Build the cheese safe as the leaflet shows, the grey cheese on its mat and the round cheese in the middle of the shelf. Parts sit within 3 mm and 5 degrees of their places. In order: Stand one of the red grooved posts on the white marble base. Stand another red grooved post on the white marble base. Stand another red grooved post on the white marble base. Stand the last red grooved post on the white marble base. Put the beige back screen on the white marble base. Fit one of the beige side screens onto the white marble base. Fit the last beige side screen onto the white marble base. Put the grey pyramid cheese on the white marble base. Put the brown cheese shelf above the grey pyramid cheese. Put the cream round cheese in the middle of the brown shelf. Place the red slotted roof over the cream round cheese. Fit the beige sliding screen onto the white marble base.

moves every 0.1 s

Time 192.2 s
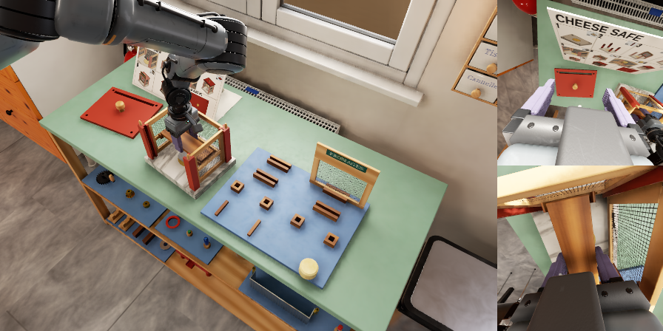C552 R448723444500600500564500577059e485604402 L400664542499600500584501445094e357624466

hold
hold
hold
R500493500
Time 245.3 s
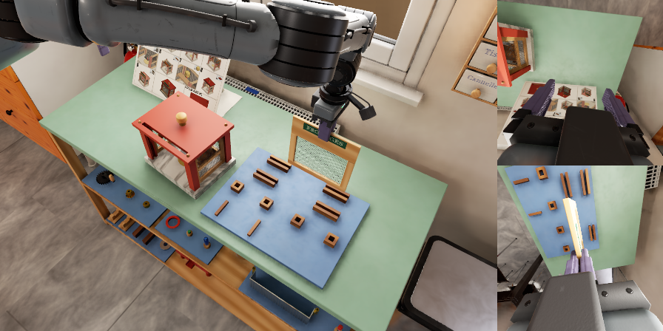C552 R544671405501600502558498582007e515565347 L378669499500600499423500564093e315565509

R472488495500502500500
R473487496
R474487497500501501500
R473487495
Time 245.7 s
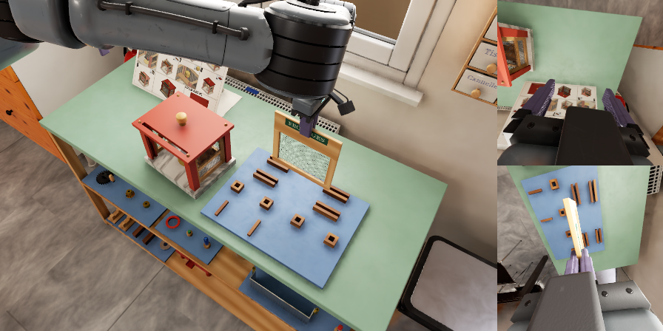C552 R532665403502600502560498580007e514563339 L378669499500600499423500564093e315565509

R472487495499501501500
R471487495
R472487495500501501500
R472487494500502500500
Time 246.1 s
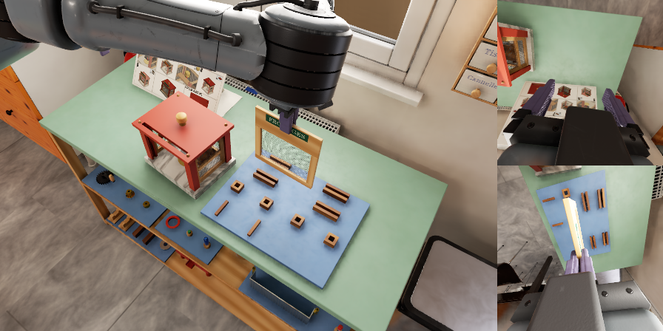C552 R520659401501600501561499580007e512561334 L378669499500600499423500564093e315565509

R472487495
R473487496500501501500
R473486496
R472487495499501501500
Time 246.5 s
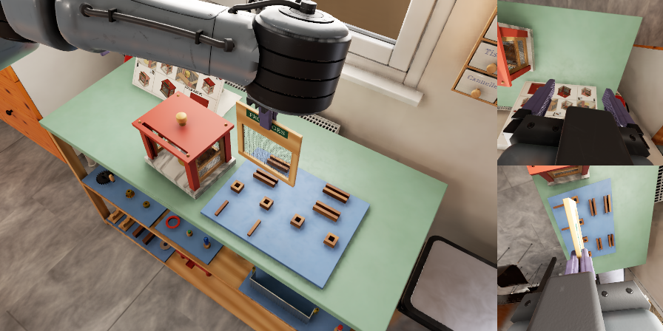C552 R508653399501600501562499578007e511560330 L378669499500600499423500564093e315565509

R471488496
R471489499500501500500
R472490503500501500500e503498508
R471493506e505498515
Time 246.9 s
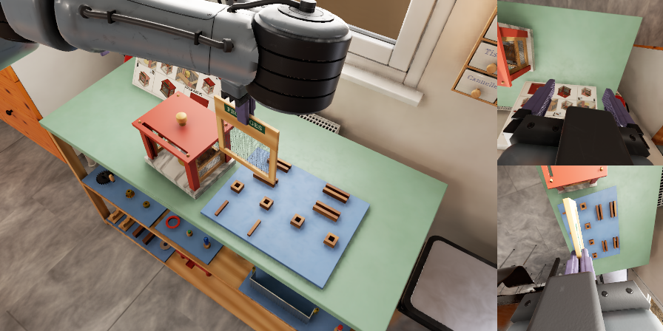C552 R495649398501600500564499577007e511559331 L378669499500600499423500564093e315565509

R471496510
R472498512
R473499514e507501529
R473499516e507496535
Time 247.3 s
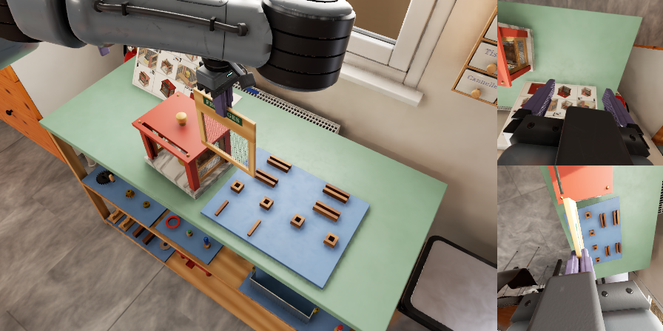C552 R483648403501600500564499577007e514560341 L378669499500600499423500564093e315565509

R473499517500500501500e506490539
R473500516e504489540
R473501515e502488542
R473500516e499488543
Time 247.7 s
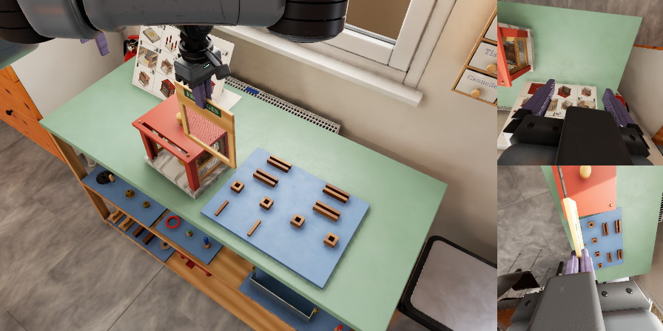C552 R470648410500600500564500577007e516555359 L378669499500600499423500564093e315565509

R474498516e496488544
R474498516e494487543
R474500516500500500500e492491543
R474501516
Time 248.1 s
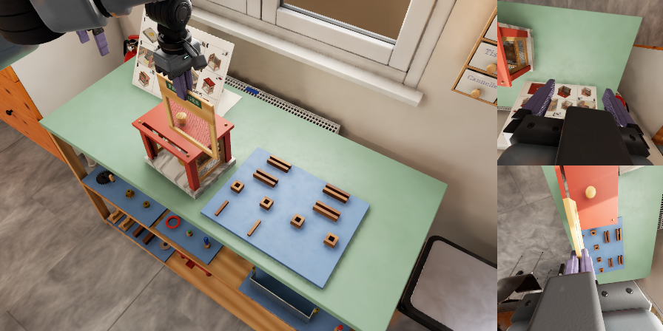C552 R459647417501600500564500577007e514550378 L378669499500600499423500564093e315565509

R474501516 L500500500
R475500515
R474499515
R473500516e482489538
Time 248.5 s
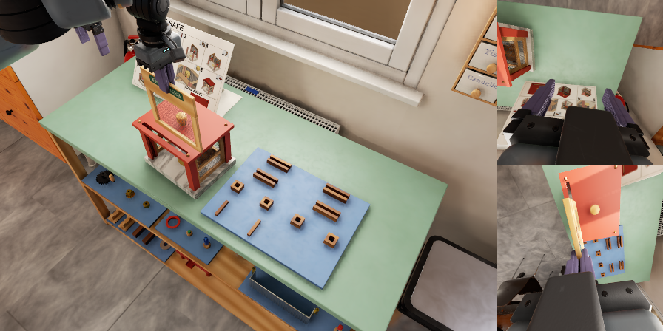C552 R447648424500600500564500577007e508551394 L378669499500600499423500564093e315565509

R475501517e478486538
R479504515
R483507510
R488509506
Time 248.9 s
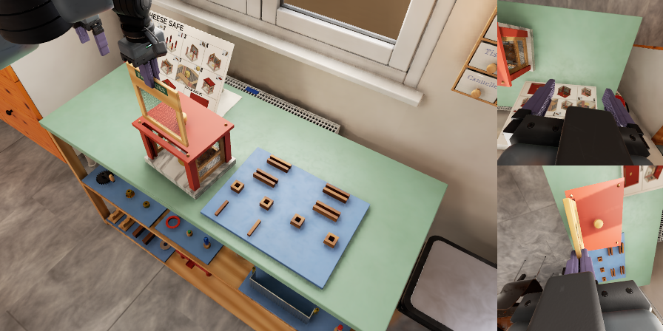C552 R438650430500600500564500577007e500549408 L378669499500600499423500564093e315565509

R494508504
R498505501
hold
R500500500
hold
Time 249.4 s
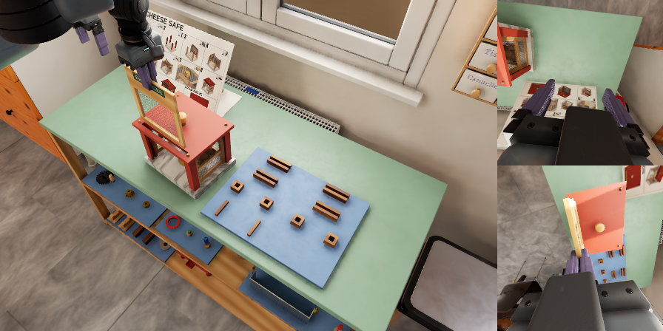C552 R436652431500600500564500577007e499551410 L378669499500600499423500564093e315565509

hold
hold
R501502499
R501505499
R500506498500500499500
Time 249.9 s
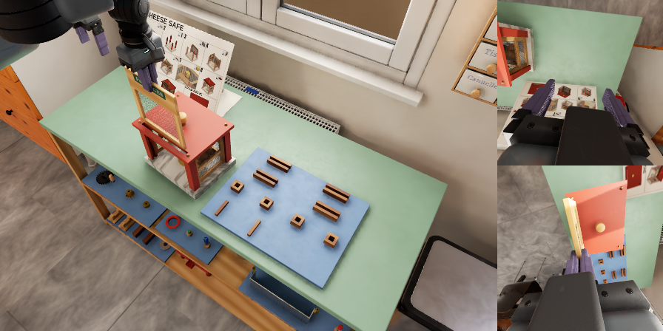C552 R436654430501600500564500577007e499552409 L378669499500600499423500564093e315565509

R499506498
hold
hold
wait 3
R500500500
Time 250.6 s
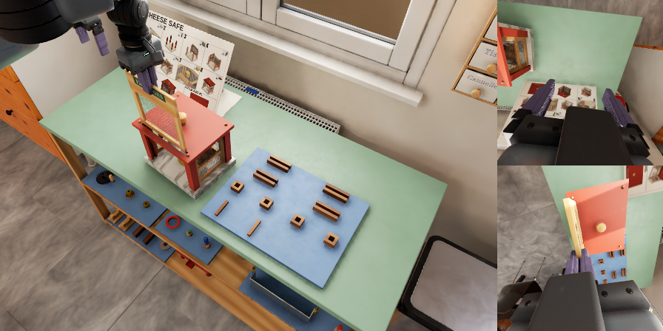C552 R436655430501600500564499577007e498553410 L378669499500600499423500564093e315565509

R500501500
R500502500
R500503500
R500503500
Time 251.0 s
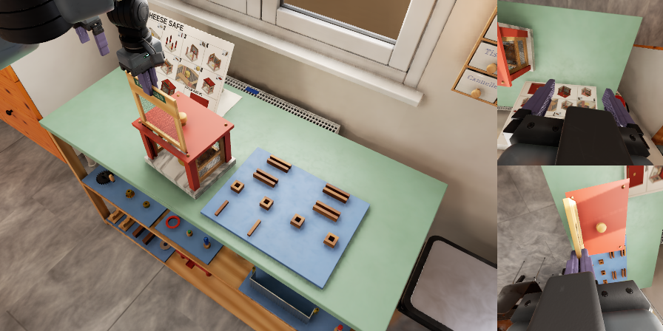C552 R436656430501600500564499577007e498554410 L378669499500600499423500564093e315565509

R500504500
R500504500
R500504500
R500504500
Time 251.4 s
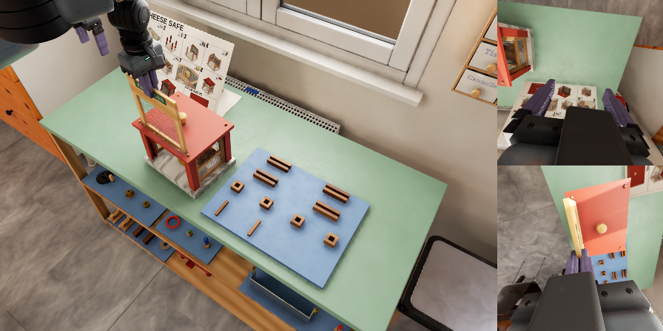C552 R436658430501600500564499577007e498555411 L378669499500600499423500564093e315565509

R500504499
R500504500
R500505500
R499505500
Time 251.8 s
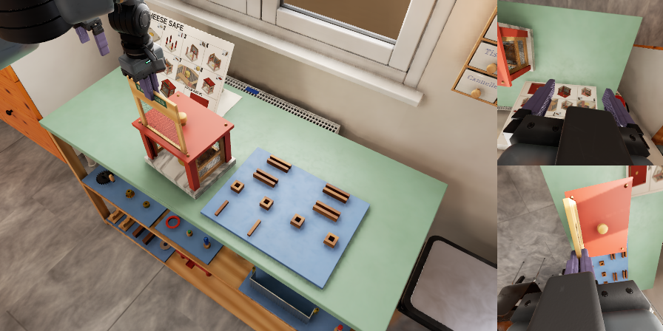C552 R436660430501600500564499577007e498557411 L378669499500600499423500564093e315565509

R499505500
R500504500
R500504500
R500504500
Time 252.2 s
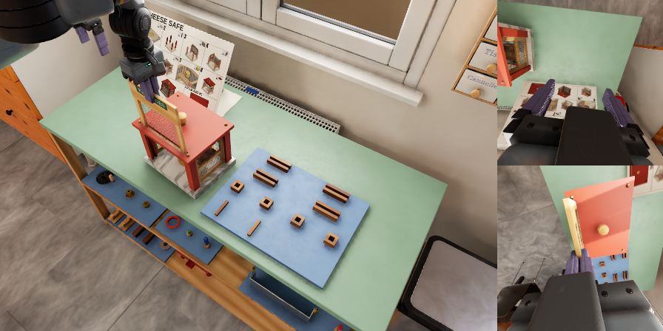C552 R436662430501600500564499577007e498559411 L378669499500600499423500564093e315565509

R500503500
R500503500
R500504500
R500505501
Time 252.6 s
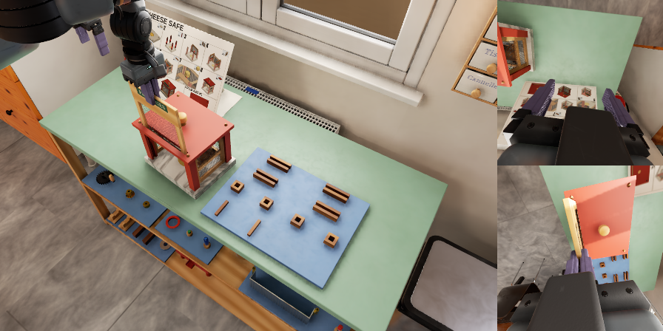C552 R436664430501600500564499577007e498560411 L378669499500600499423500564093e315565509

R501505501
R500504500
R500504499
hold
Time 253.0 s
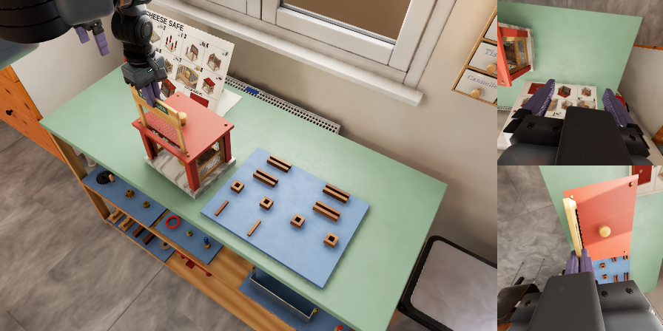C552 R436666430501600500564499577007e498561411 L378669499500600499423500564093e315565509

R500501500
R500500500
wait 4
R500500500
R500502500
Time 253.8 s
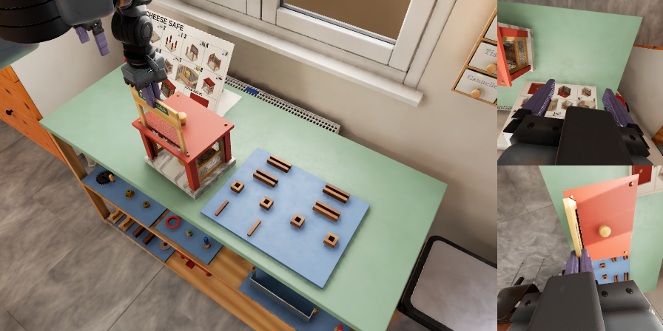C552 R436666430501600500564499577007e498562411 L378669499500600499423500564093e315565509

R500503500e499498502
R500503499
R501504499
R501505499
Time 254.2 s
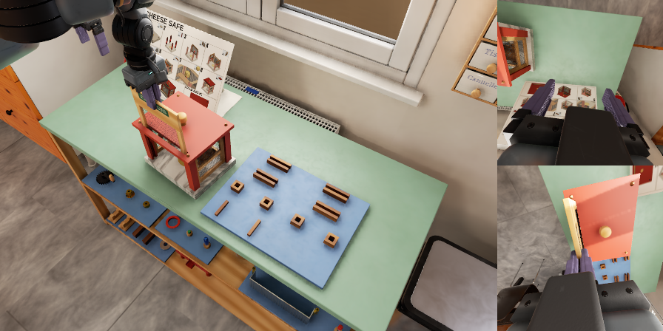C552 R436668430501600500564499577007e497562411 L378669499500600499423500564093e315565509

R501504500499500500500
R501504500
R501506500
R501506500
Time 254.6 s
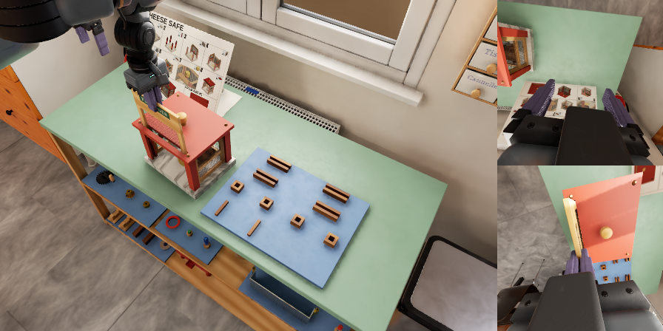C552 R436670430501600500564500577007e497564411 L378669499500600499423500564093e315565509

R501505499
R501505499
R501505500
R500504501
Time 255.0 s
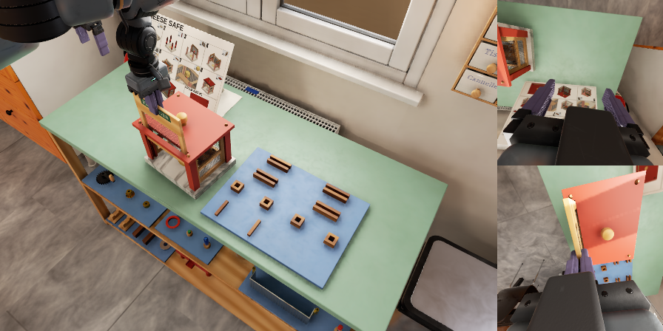C552 R436672430501600500564500577007e497565411 L378669499500600499423500564093e315565509

R500504501
R500505500
R500505499
R500504499
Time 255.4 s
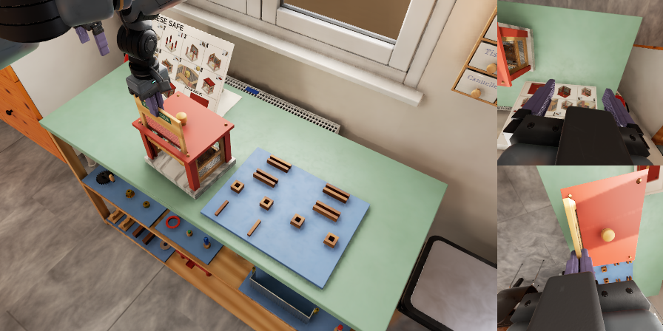C552 R436675430501600500564500577007e497567411 L378669499500600499423500564093e315565509

R501504499
R501503499
hold
R501501500
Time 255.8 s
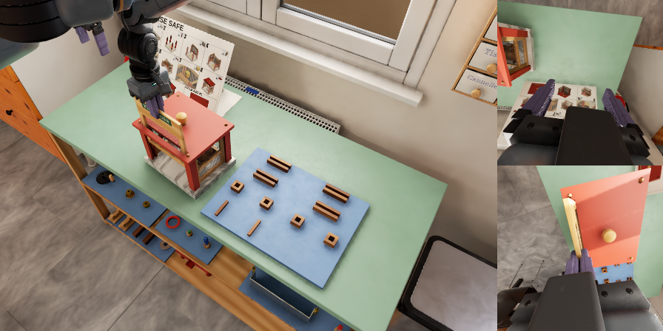C552 R436676430501600500564500577007e497568411 L378669499500600499423500564093e315565509

R500502500
R500502500
R500503500
R500504500
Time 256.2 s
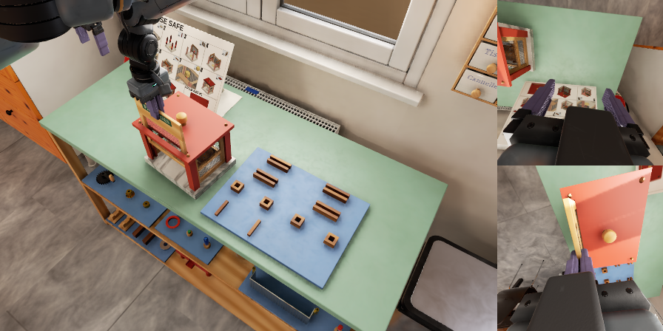C552 R436677430501600500564500577007e496569411 L378669499500600499423500564093e315565509

R500504499
R501504499
R501505499
R500505500
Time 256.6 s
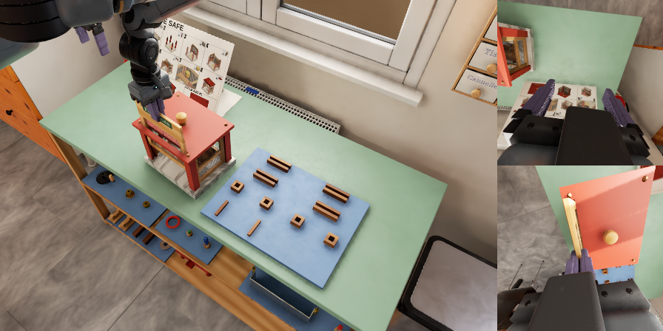C552 R436679430501600500564500577007e496570411 L378669499500600499423500564093e315565509

R501505500
R501505499
R501505499
R500505499
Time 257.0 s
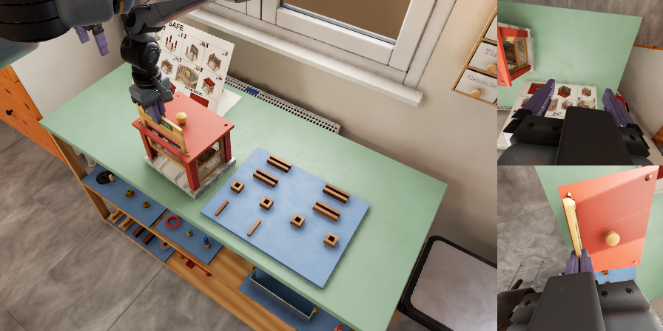C552 R436681430500600500564500577007e496572411 L378669499500600499423500564093e315565509

R500505499
R501506499
R501506499
R500505500
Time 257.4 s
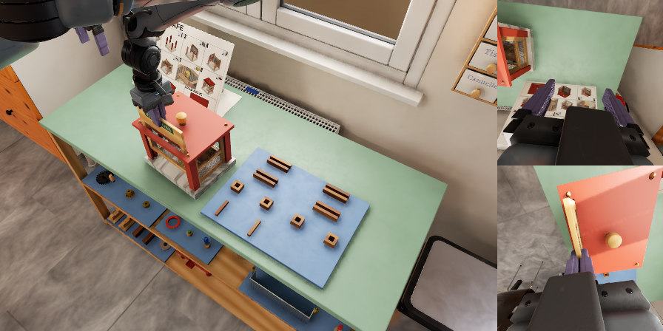C552 R436684430500600500564500577007e496573410 L378669499500600499423500564093e315565509

R500505500
R500505500
R500505499
R500505500
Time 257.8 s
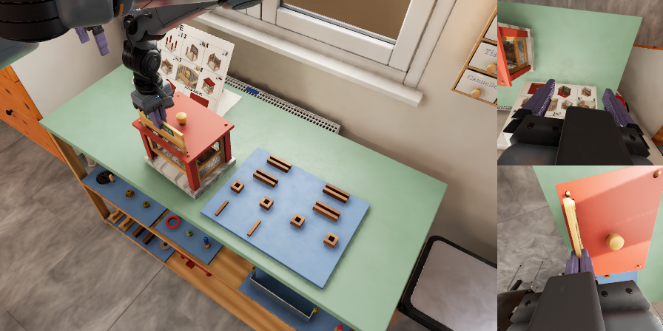C552 R436686430501600500564500577007e495575411 L378669499500600499423500564093e315565509

R500505500
R500505500
R500505500e499501502
R500505500e499500502
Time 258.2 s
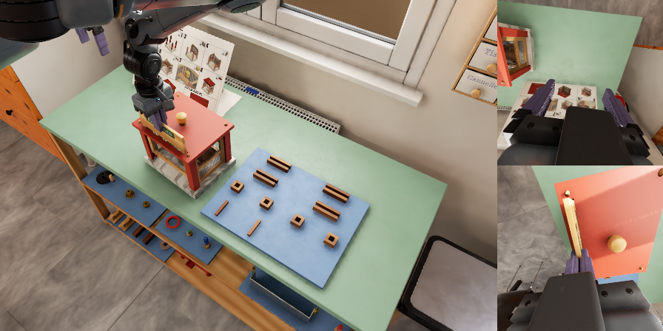C552 R436689430501600500564500577007e494576411 L378669499500600499423500564093e315565509

R501505500e499503500
R501505499e500503499
R500505499e499502501
R501505500
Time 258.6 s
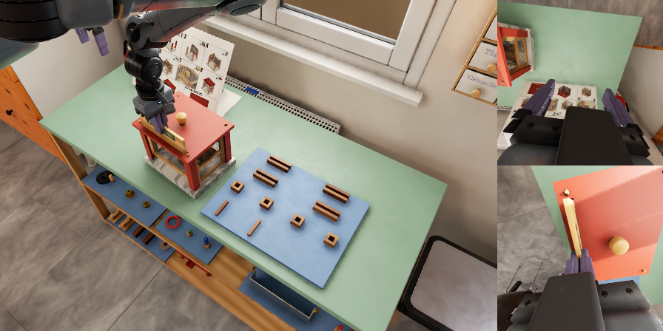C552 R436691430501600500564500577007e494577411 L378669499500600499423500564093e315565509

R501505500
R501505499
R501505499
R501505499
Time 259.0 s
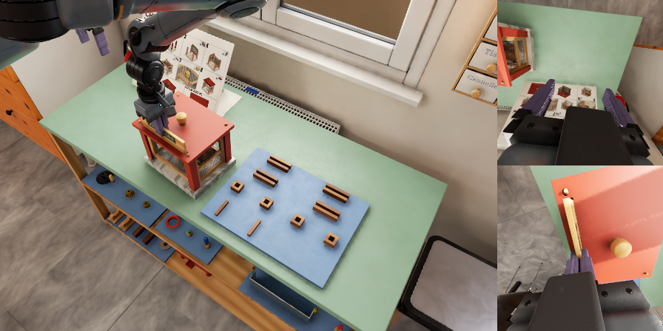C552 R436693430500600500564500577007e494579411 L378669499500600499423500564093e315565509

R501504500
R501503500
hold
R500501499
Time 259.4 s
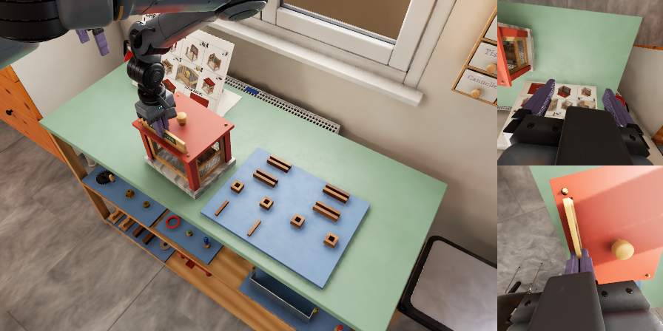C552 R437695430500600500564500577007e493580411 L378669499500600499423500564093e315565509

R500501500
hold
R501501500
R501502499
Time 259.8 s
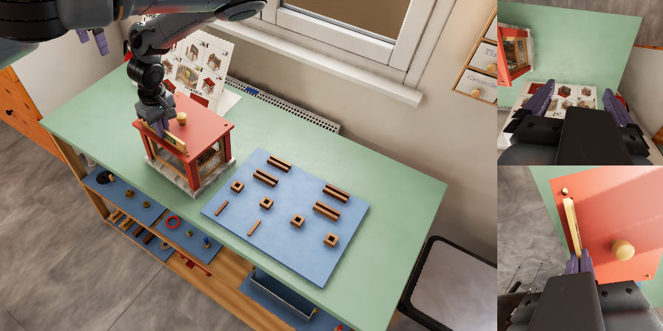C552 R436695430501600500564500577007e493580411 L378669499500600499423500564093e315565509

R501502499
R501502499
R501502499e500505497
R500503500e502507495
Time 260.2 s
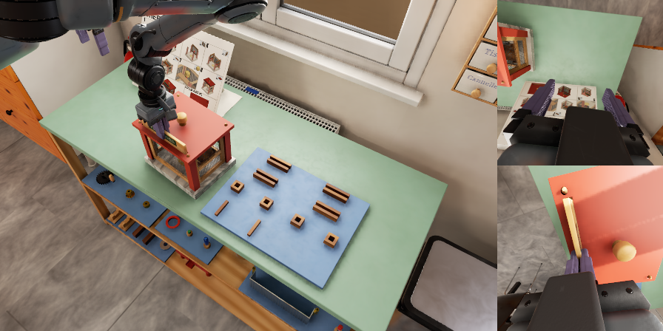C552 R437696430500600500564500577007e493581410 L378669499500600499423500564093e315565509

Re501508495
R500502500
R500503500
R500504500
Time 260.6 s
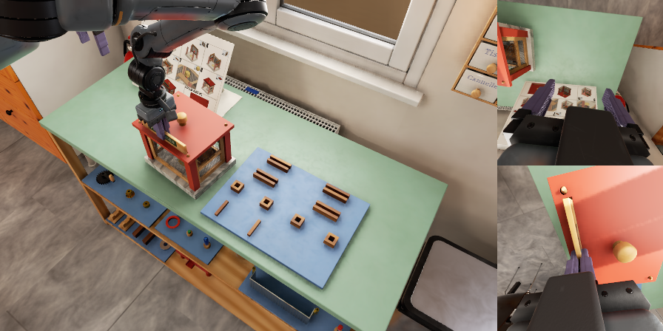C552 R437697430500600500564500577007e494584408 L378669499500600499423500564093e315565509

R499505500
R499500500
hold
hold
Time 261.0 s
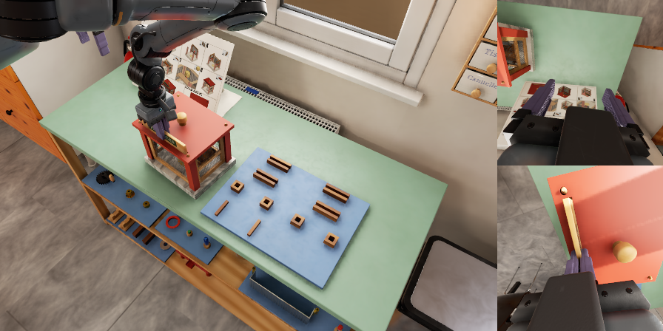C552 R436697430501600500564500577007e493584408 L378669499500600499423500564093e315565509

R500500500
hold
hold
R500500500500500500525
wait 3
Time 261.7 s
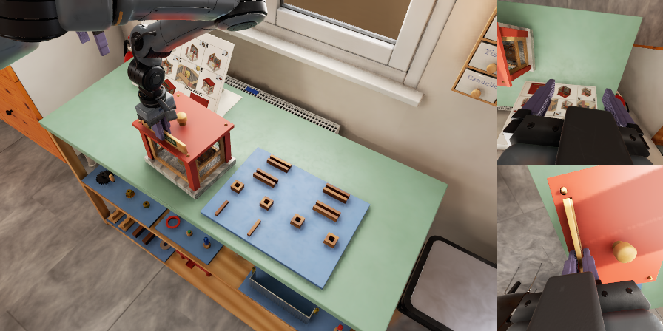C552 R436697430501600500564500577021e493584408 L378669499500600499423500564093e315565509

hold
hold
hold
hold
hold
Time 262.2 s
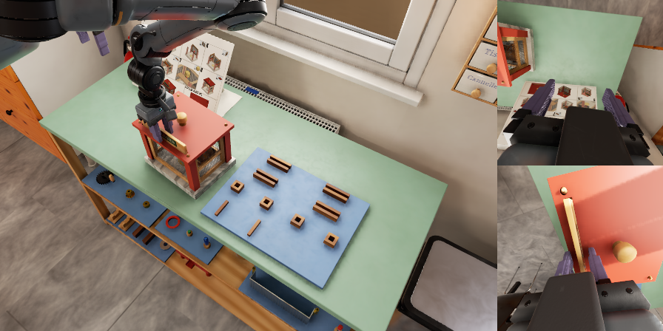C552 R436697430501600500564500577032e493584408 L378669499500600499423500564093e315565509

hold
R500494500500500500504
R501487500500500500508
R501483501
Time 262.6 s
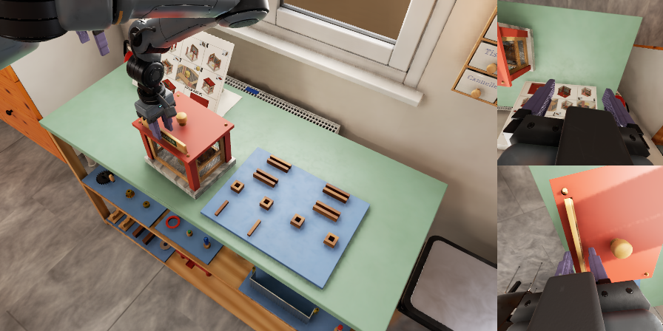C552 R437693430501600500564500577032e494582408 L378669499500600499423500564093e315565509

R499483500500500500512
R499485500
R501486499500500500509
R503483499
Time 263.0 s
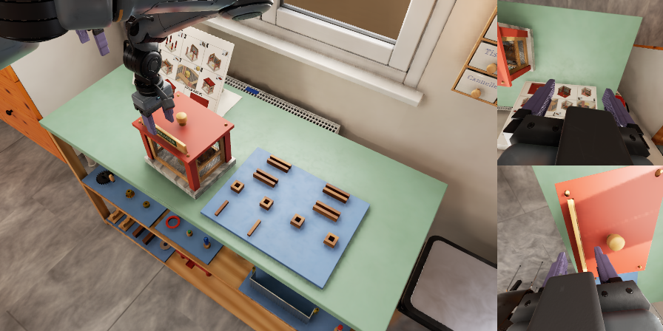C552 R437686430501600500564500577053e496578408 L378669499500600499423500564093e315565509

R505478497500500500510
R511475492e513479491
R518476487499500500506
R525482481
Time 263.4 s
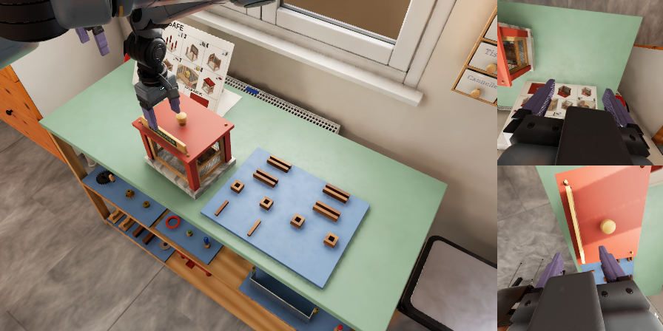C552 R443676426501600500564500577069e501570404 L378669499500600499423500564093e315565509

R527488478500500500505
R528492477
R528493478500500500505
R529494477e516489459
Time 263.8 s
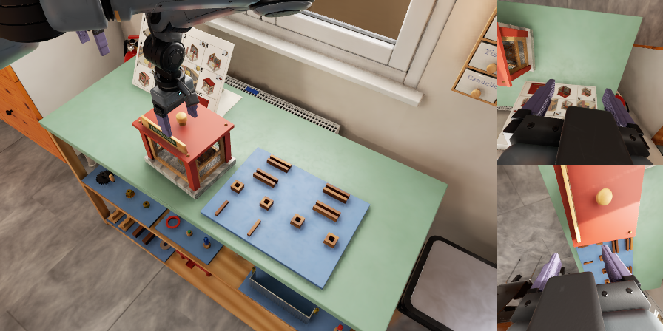C552 R454672417501600500564500577079e510565387 L378669499500600499423500564093e315565509

R529495477500500500505e514488457
R528495478e511497450
R529494478500500500505e507500447
R529495477e505495449
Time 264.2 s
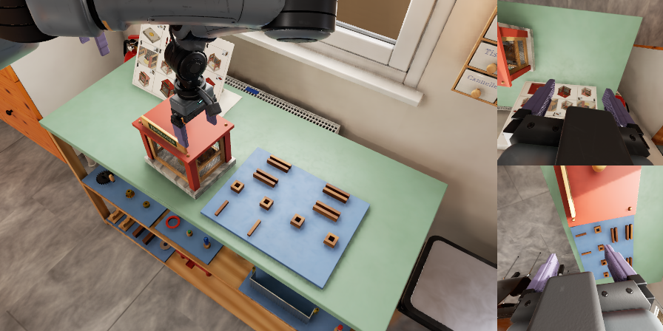C552 R468670406500600500564500577089e515563366 L378669499500600499423500564093e315565509

R528496478500500500503
R524496480
R520496483e496501462
R514496487
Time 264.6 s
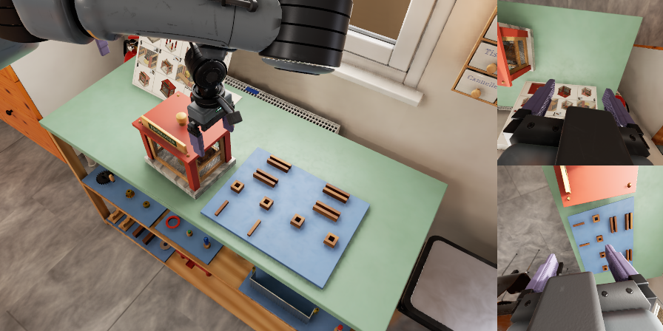C552 R477668398500600500564500577092e515561347 L378669499500600499423501564093e315565509

R509497490
R505498496
hold
hold
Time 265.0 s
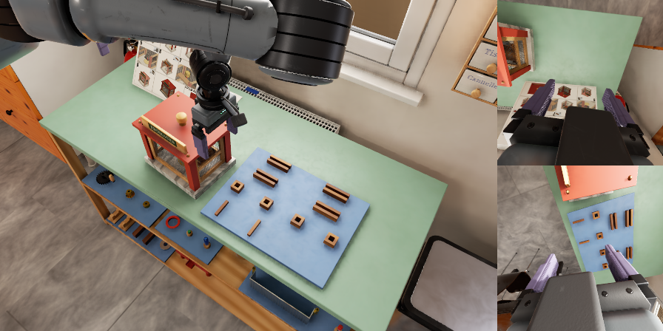C552 R480667396500600500564500577092e514561342 L378669499500600499423500564093e315565509

hold
hold
hold
hold
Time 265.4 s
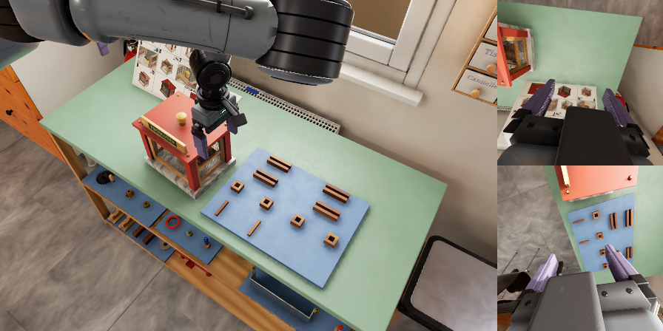C552 R480667396500600500564500577092e514561342 L378669499500600499423500564093e315565509

hold
hold
hold
hold
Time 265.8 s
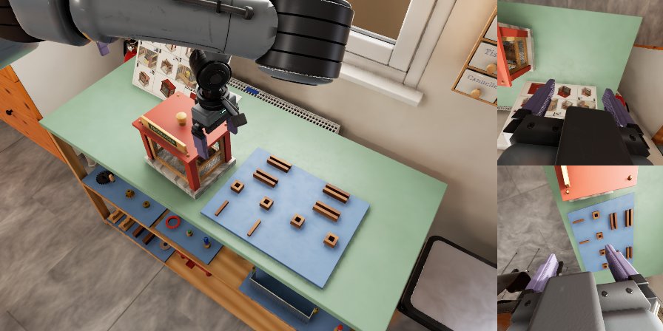C552 R480667396500600500564500577092e514561342 L378669499500600499423500564093e315565509

done
